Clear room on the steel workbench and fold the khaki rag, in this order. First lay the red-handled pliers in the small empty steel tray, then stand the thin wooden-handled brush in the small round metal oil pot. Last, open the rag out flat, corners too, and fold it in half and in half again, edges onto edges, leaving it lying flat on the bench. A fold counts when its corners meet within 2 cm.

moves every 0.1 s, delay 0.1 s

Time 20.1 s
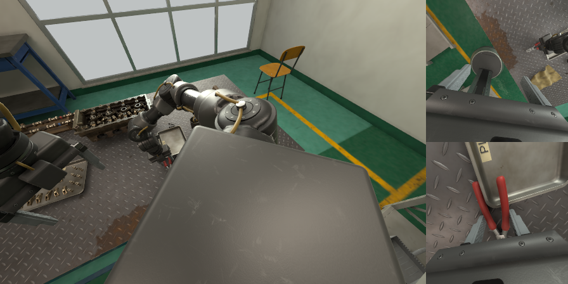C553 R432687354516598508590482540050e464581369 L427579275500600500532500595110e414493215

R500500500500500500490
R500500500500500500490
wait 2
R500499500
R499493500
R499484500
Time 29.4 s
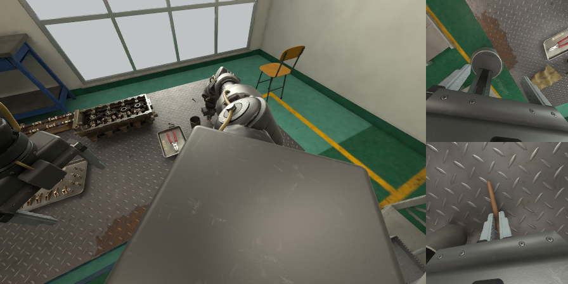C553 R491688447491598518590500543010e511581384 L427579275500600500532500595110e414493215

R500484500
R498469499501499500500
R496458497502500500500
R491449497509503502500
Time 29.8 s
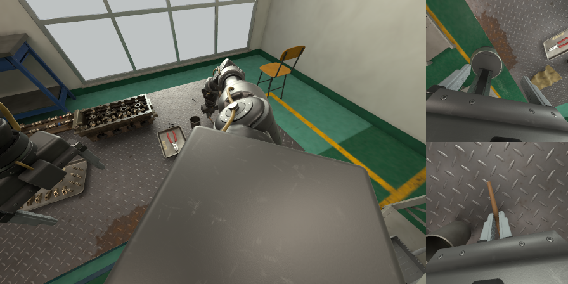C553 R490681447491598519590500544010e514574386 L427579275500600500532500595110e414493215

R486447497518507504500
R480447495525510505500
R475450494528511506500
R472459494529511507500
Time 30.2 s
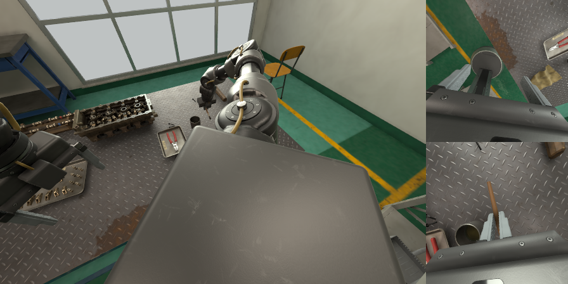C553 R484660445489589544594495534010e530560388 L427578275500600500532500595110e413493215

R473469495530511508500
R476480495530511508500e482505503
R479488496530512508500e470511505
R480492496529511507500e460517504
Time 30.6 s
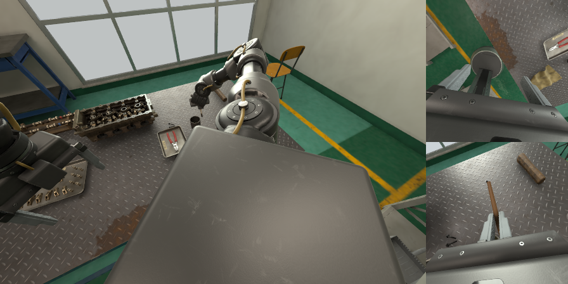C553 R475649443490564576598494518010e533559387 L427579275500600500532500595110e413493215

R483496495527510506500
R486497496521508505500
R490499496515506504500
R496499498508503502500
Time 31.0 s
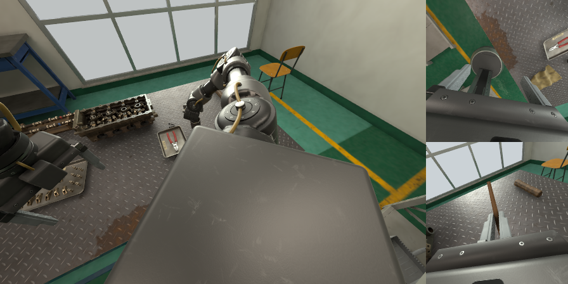C553 R469647442497535594600499504010e518566388 L427579275500600500532500595110e414493215

hold
R500499500
hold
hold
hold
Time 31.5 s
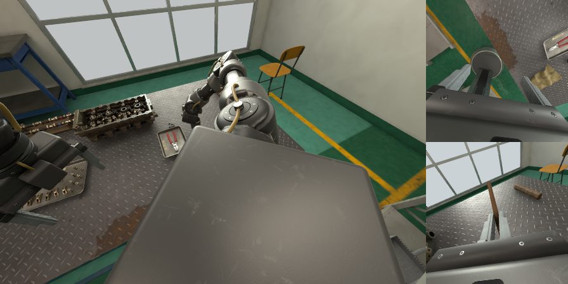C553 R468647441498531595600500502010e515569388 L427579275500600500532500595110e413493215

R500506499
R501513498
R501521497500501500500
R500525495
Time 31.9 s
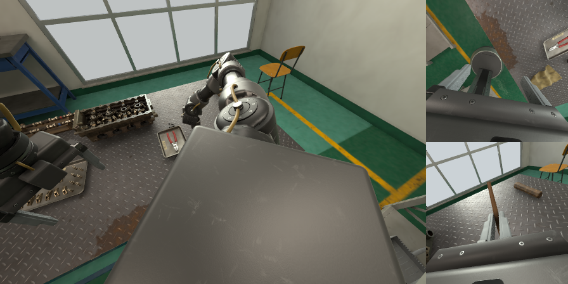C553 R468649441498531595600500502010e513570387 L427579275500600500532500595110e413493215

R500527493
R500527491
R501524491
R500521492
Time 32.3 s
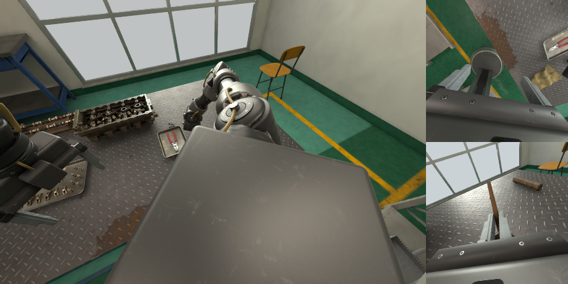C553 R468659439499530595600500501010e508577385 L427579275500600500532500595110e414493215

R500516494
R500512496
R500507498
R500502500500500500520
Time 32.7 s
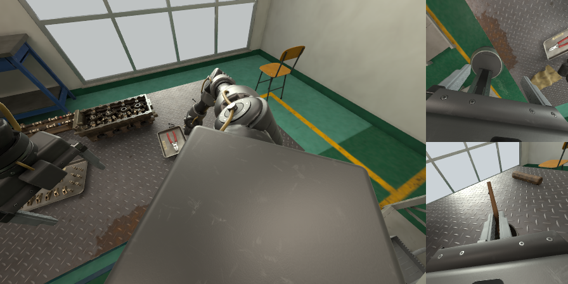C553 R468667436499531595600500501010e505582384 L427579275500600500532500595110e414493215

R500500500
hold
hold
hold
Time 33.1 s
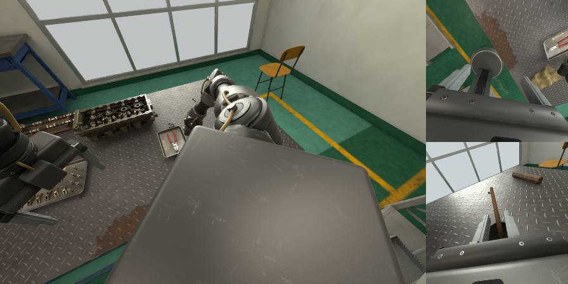C553 R468667436499531595600500501030e505582383 L427579275500600500532500595110e413493215

hold
R500497500 L500498500
R500491500e499491500 L500492500e500492500
R500483500e498483500 L500483499e500483500
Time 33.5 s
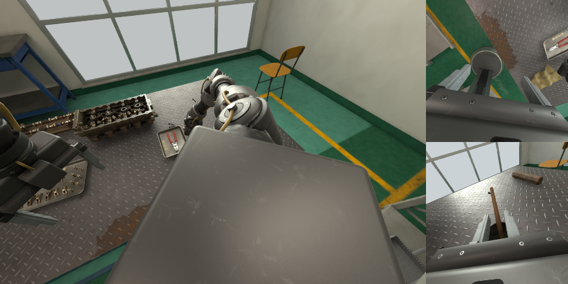C553 R468667436499531595600500501030e505582383 L427578275500600500532500595110e414493215

R500475499e499476500 L500475499e500476499
R500471499e503473501 L500471499e502474499
R500472499e503474501 L500472500e502474499
R500475500e501476501 L501475500e501476500
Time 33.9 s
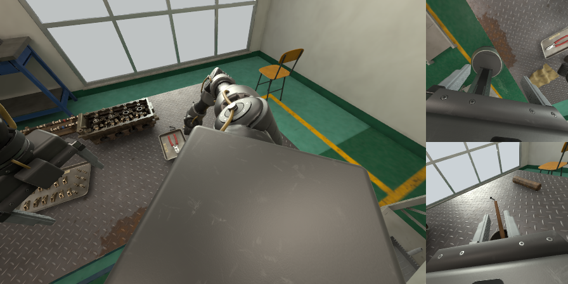C553 R468665436499531595600500501030e505582384 L427577275500600500532500595110e414494215

R500478500e499478500 L500478500e500478500
R500480500e499479500 L500480500e499479500
R500485500e497483498 L499485500e497482502
Re497490498 L500492499
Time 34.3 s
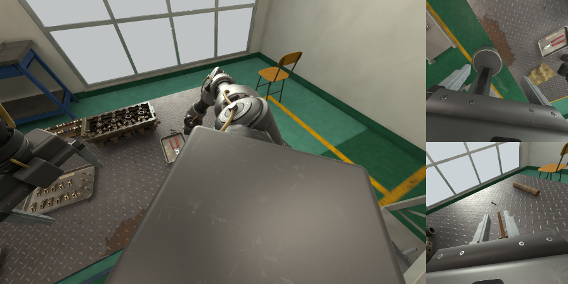C553 R468665436499531595600500501030e505582384 L427577275500600500532500595110e414493214

hold
hold
R500499500
hold
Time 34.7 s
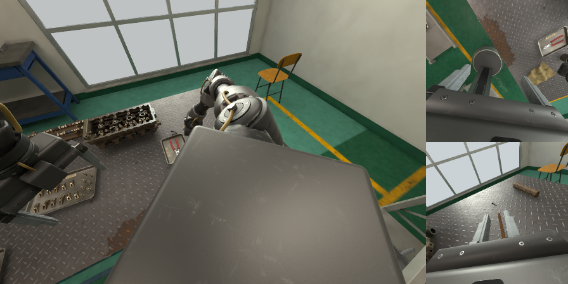C553 R468667436499531595600500501030e505583383 L427579275500600500532500595110e413494215

hold
R502500495499500500500
R505503490498501500503
R512511480492502501500 L500500500
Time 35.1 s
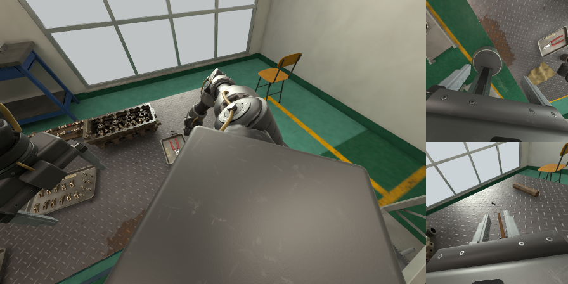C553 R468667435499531595600500501030e505582383 L427579275500600500532500595110e413493215

R518518469484505503503
R523523459478506505500
R526524454476507505500
R528526450475507505500e523504498
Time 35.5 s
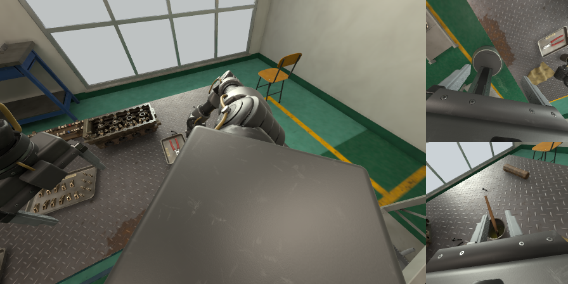C553 R475675423503551586600504495036e514584383 L427579275500600500532500595110e413493215

R528526448475508505504
R528524447475508505500
R529522445475508505500
R529520444475507505500
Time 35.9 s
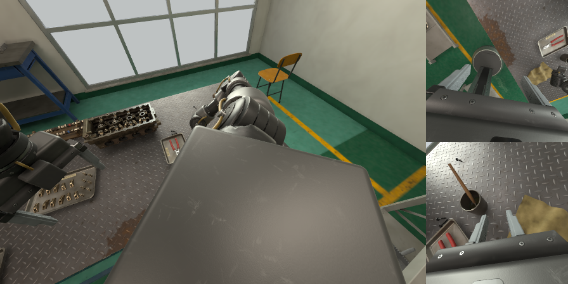C553 R487684402506577564598507483040e523584383 L427579275500600500532500595110e414493215

R529517443474507505500
R530514442474507505500
R529512442474508505500
R528510442475507504500
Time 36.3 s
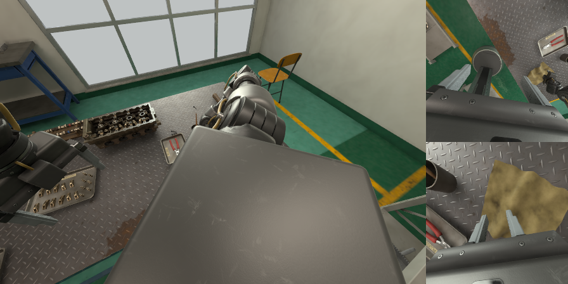C553 R498690381505594535596506471040e531579384 L427579275500600500532500595110e413493215

R527508445476507504500
R523506453479506504500
R517504466485504504500
R509503480491502502500
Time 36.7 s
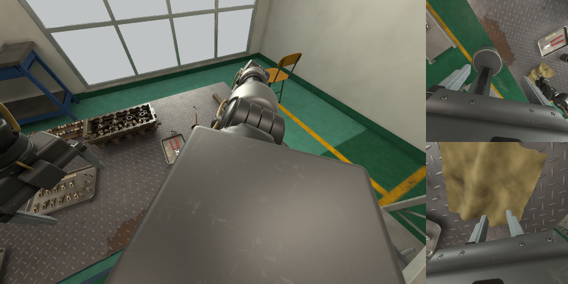C553 R507693363502600508593501463040e537574384 L427579275500600500532500595110e413493215

R504501490495501501500
hold
hold
hold
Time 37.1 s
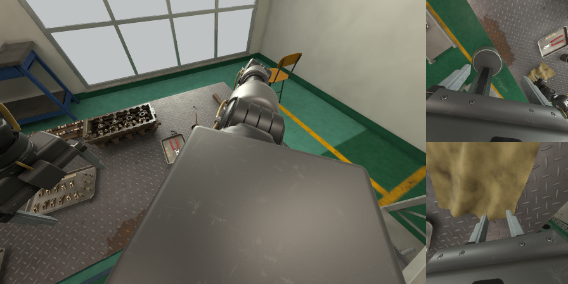C553 R509694357500600500592500461040e539573384 L427579275500600500532500595110e414493215

R502508502500499500500
R503517503500498500500
R504526504500497500500
R504528505
R503524504501498500500
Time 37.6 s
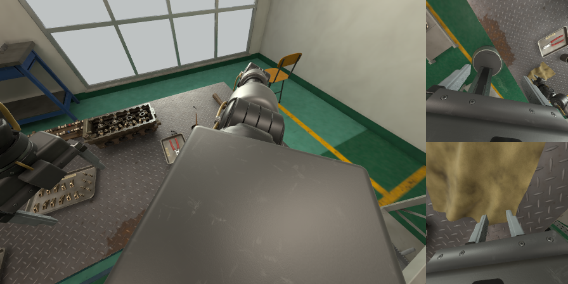C553 R510699358500600500593500463040e538577383 L427579275500600500532500595110e413493215

R502518502
R501513500
R500511500
R499507500
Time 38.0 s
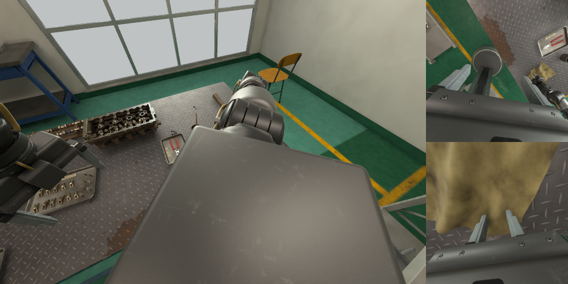C553 R511707359500600500593500464040e537583381 L427579275500600500532500595110e413493215

hold
hold
R500502500
hold
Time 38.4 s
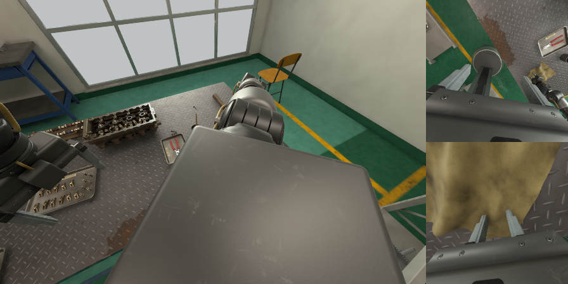C553 R511709360500600500593500464040e537584381 L427579275500600500532500595110e413493215

hold
R500501500
R500501500500500500496
R500501501
hold
R500501501500500500496
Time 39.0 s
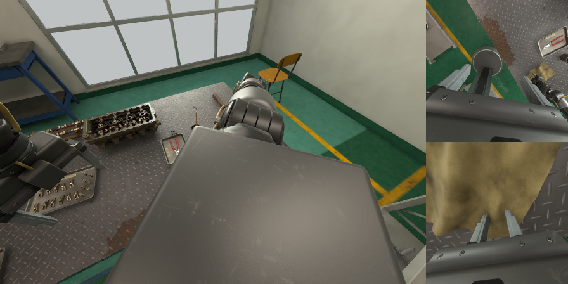C553 R511709360500600500593500464036e537584381 L427579275500600500532500595110e413493215

hold
R500501500500500500496
hold
R500501500500500500496
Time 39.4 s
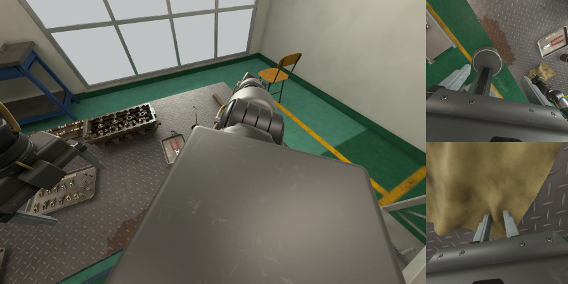C553 R511709360500600500593500464028e537584381 L427579275500600500532500595110e413493215

hold
R500501500500500500496
hold
R500501500500500500496
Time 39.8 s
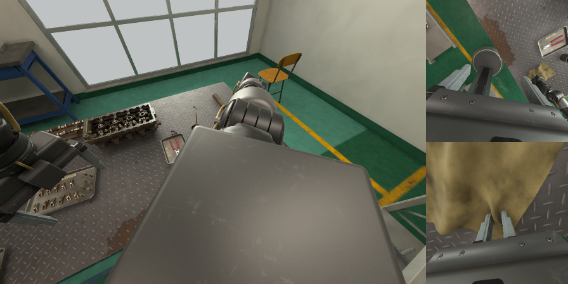C553 R511709360500600500593500464021e537584381 L427579275500600500532500595110e413493215

hold
R500501500500500500496
hold
R500501500500500500497
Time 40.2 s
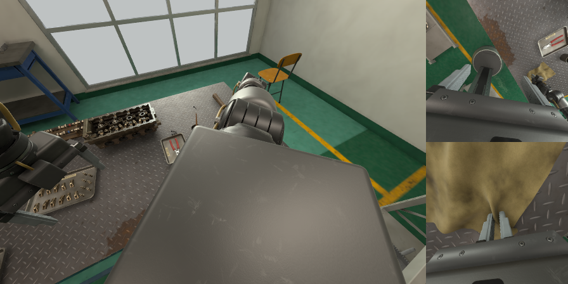C553 R511709360500600500593500464013e537584381 L427579275500600500532500595110e413493215

hold
R500501500500500500497
hold
R500501500500500500497
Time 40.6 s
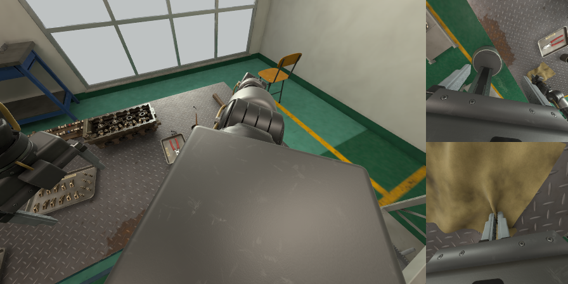C553 R511709360500600500593500464006e537584381 L427579275500600500532500595110e413493215

hold
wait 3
R500497500497500501505
R500490499491500504500
R499480498484500507500
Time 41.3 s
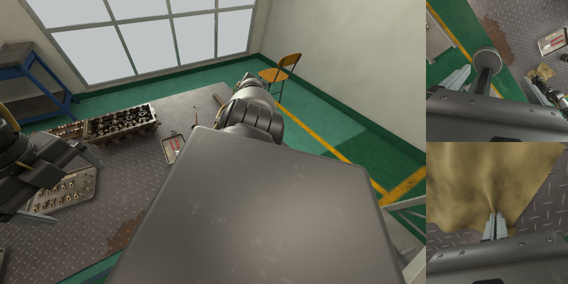C553 R511708359500600499593500464002e537584381 L427579275500600500532500595110e413493215

R499471497477500509500
R499468498476500509500
R499471498478500508500
R499479498485500506500
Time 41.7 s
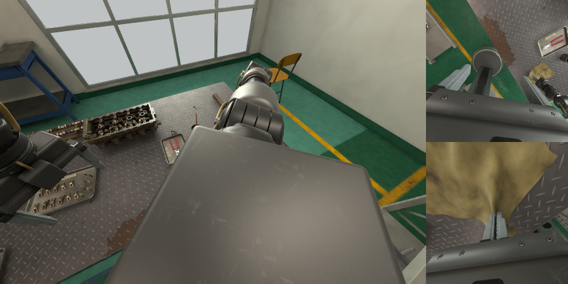C553 R511699359490596473593500464003e540573383 L427579275500600500532500595110e413493215

R500490499492500503500
hold
R500500500
hold
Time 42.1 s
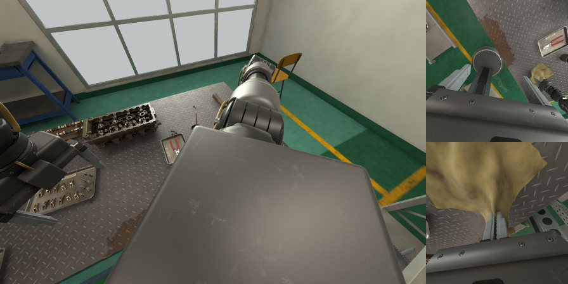C553 R511694358485590460593500464003e541570384 L427579275500600500532500595110e413493215

hold
R501505494497499501500
R502512488494499502500
R503519482492500503500
R503522481494500503500
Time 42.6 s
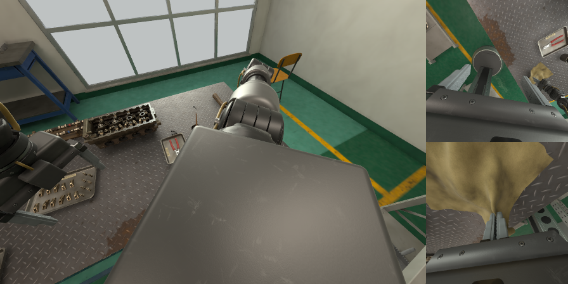C553 R511696356484589457594500465003e540572383 L427579275500600500532500595110e413493215

R503524487504500499500
R502523497517500494500
R502517504525500490500e494505500
R503510507527500489500
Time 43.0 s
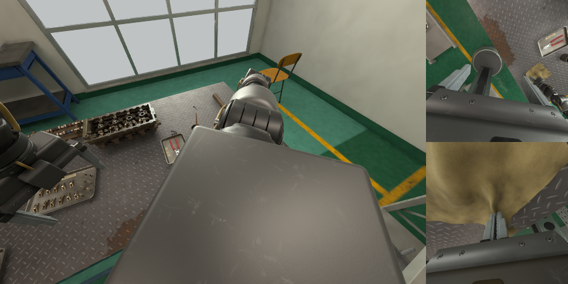C553 R512706352487593464594500465003e540580381 L427579275500600500532500595110e413493215

R503505509527500490500
R503504508524500491500
R502502505516500494500
hold
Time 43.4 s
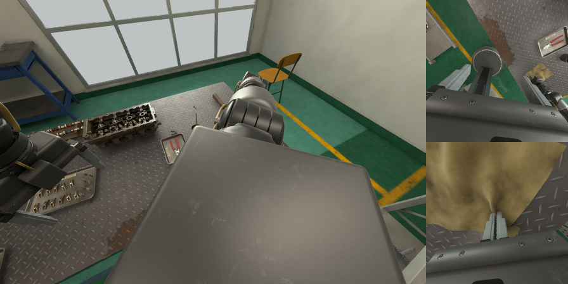C553 R513708355499600497594500465003e538583381 L427579275500600500532500595110e414493215

R500500501
hold
hold
R500500500500500500518
hold
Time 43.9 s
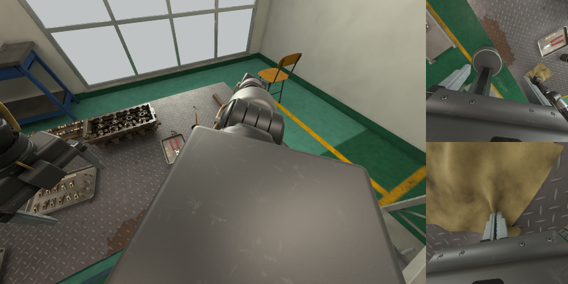C553 R513708355500600500594500465003e537584381 L427579275500600500532500595110e413493215

hold
hold
hold
hold
R500500500500500500539
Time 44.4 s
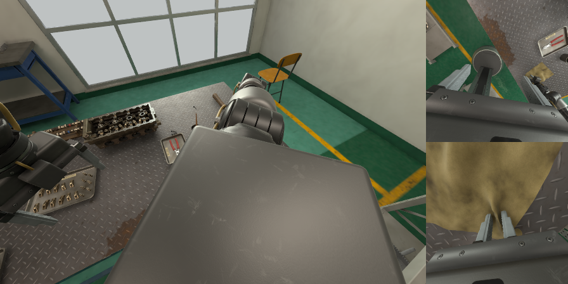C553 R513708355500600500594500465021e537584381 L427579275500600500532500595110e413493215

hold
hold
hold
hold
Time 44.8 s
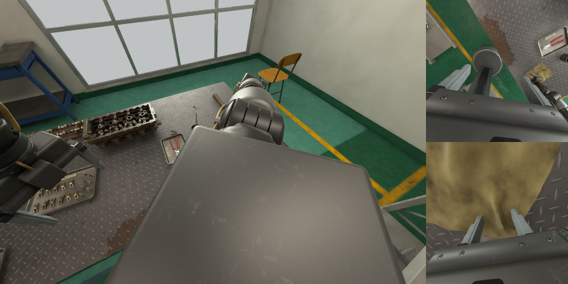C553 R513708355500600500594500465060e537584381 L427579275500600500532500595110e413493215

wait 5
R500501499
R500502499
R500502500
R500501500500500500516
hold
hold
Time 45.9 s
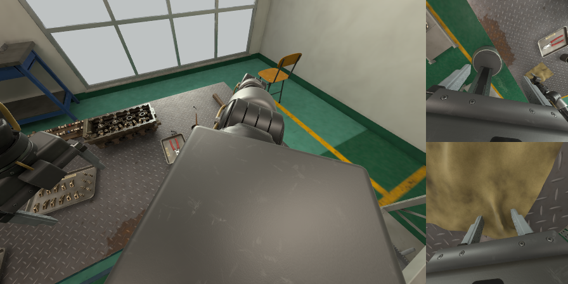C553 R513709355500600500594500465060e537585381 L427579275500600500532500595110e413493215

hold
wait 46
R500501500500500500515
hold
hold
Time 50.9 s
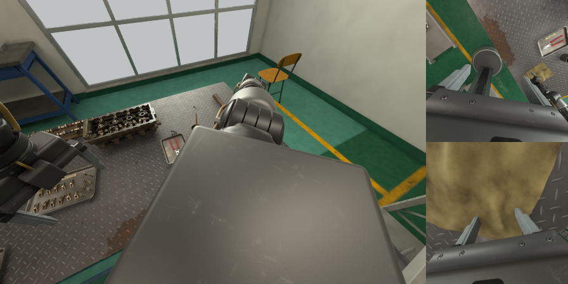C553 R513709355500600500594500465075e537585381 L427579275500600500532500595110e413493215

hold
hold
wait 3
R500495499
R500488498500500500496
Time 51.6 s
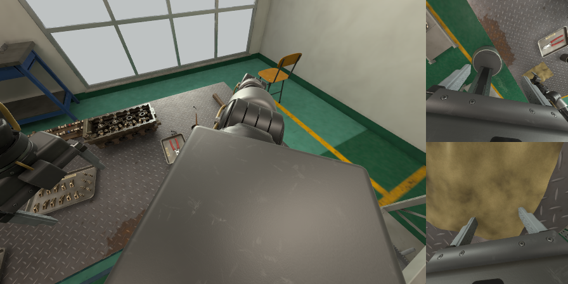C553 R513709355500600500594500465090e537585381 L427579275500600500532500595110e413493215

R499480494
R499475488
R497474480500500501496
R497476476500500501496
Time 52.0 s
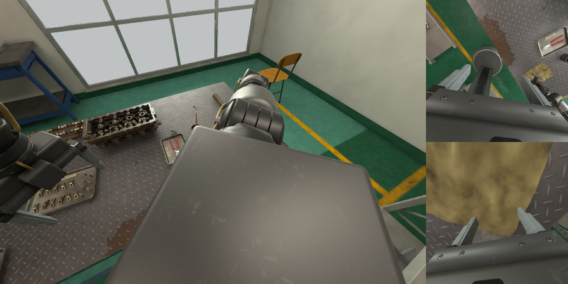C553 R513703353500600500594500465086e538580382 L427579275500600500532500595110e413493215

R498481478499500500496
R499486484499500500496
R499493492500500500496
R500498497500500500496
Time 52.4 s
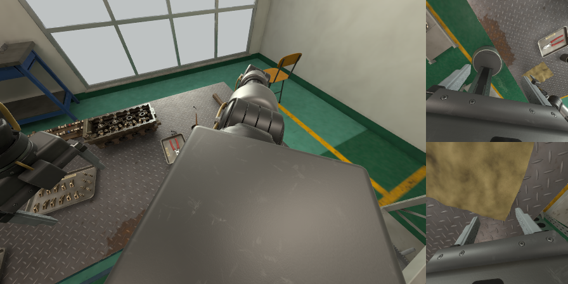C553 R512694345499600500594501465078e539577383 L427579275500600500532500595110e413493215

R500500499500500500496
R500500500500500500496
R500500500500500500496
R500500500500500500496
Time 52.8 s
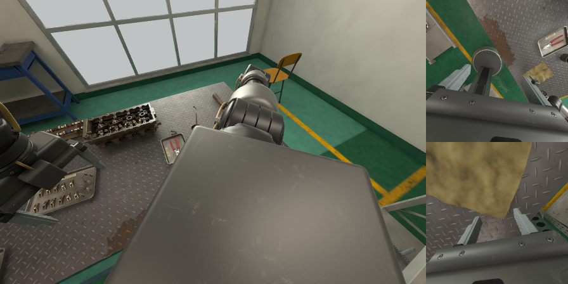C553 R512693344499600500594501465070e539577383 L427579275500600500532500595110e413493215

R500500500500500500496
R500500500500500500496
R500500500500500500496
R500500499500500500496
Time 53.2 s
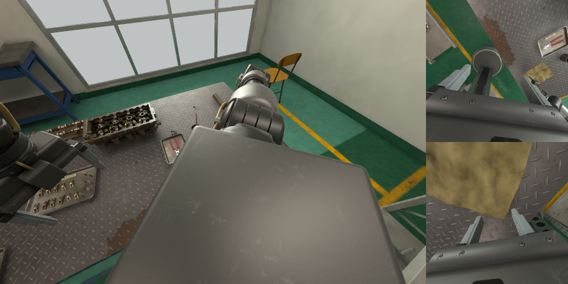C553 R512693344499600500594501465062e539577383 L427579275500600500532500595110e413493215

R500500499500500500496
R500500499500500500496
R500499500500500500496
R502494502500500500496
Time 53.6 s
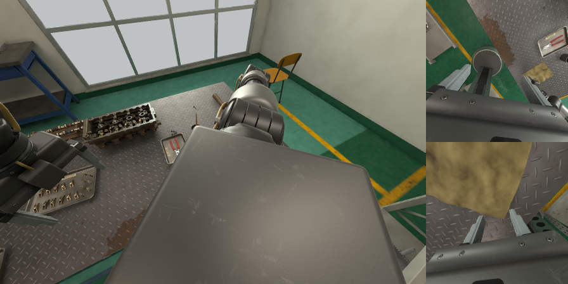C553 R512693344499600500594501465054e539577383 L427579275500600500532500595110e413493215

R506488505500500500496
R517487513500502499496
R529491523500505499496
R538498531500506500496
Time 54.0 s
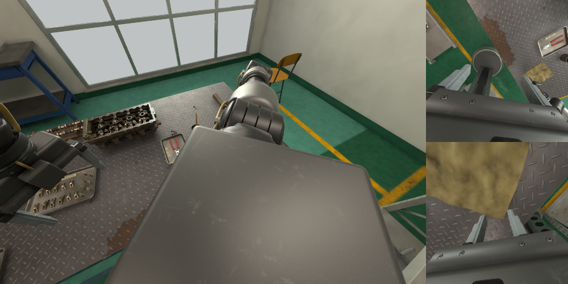C553 R515690346500600500593500464046e540572383 L427579275500600500532500595110e414493215

R542504534500506500496
R543509535500506500496
R542513534500506500496
R539517531500505500496
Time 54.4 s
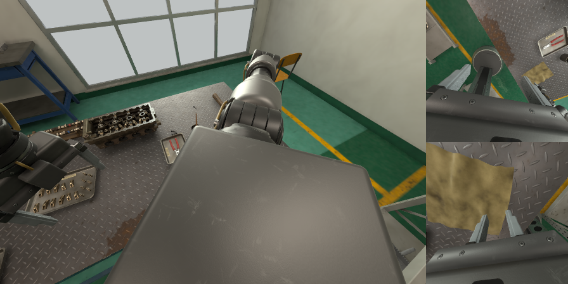C553 R530691359500600500590500456038e544564384 L427579275500600500532500595110e413493215

R533520526500505500496
R522524517500503500496
R511527509501502500496
R504526502501500500496
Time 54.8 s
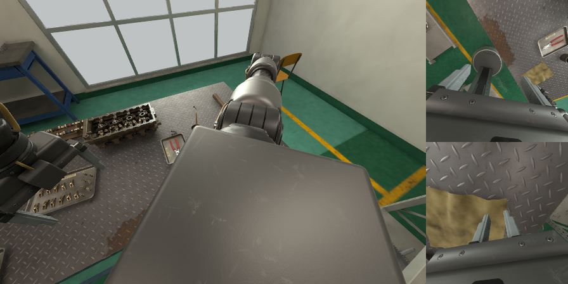C553 R543699370500600499587500451030e545567383 L427579275500600500532500595110e413493215

R501520500501500500496
R501514499500500499496
R503510498500500499496
R509506495500500500496
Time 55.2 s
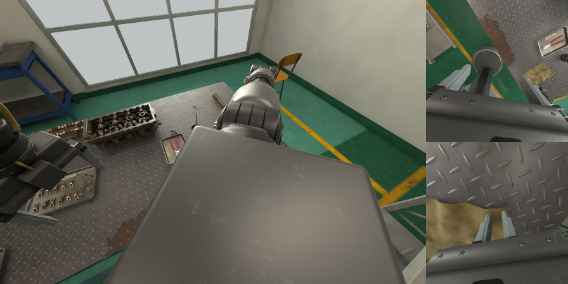C553 R544707370500600500587500450022e545575381 L427579275500600500532500595110e413493215

R515502492500500500496
R518501489500500500496
R517501490500500500496
R511501494500500500496
